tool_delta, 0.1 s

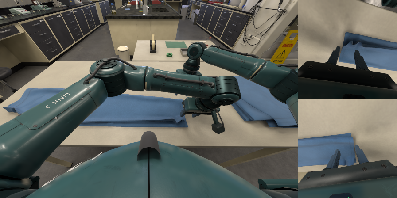R 174 373 376, -10 98 -20, 99 10 -1, 47. L 176 376 246, -8 96 28, -100 -9 0, 44. Base. Head 0 48. Camera 450, 0 74 67, 100 0 0

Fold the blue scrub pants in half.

R501501504 L500500503 B500500500
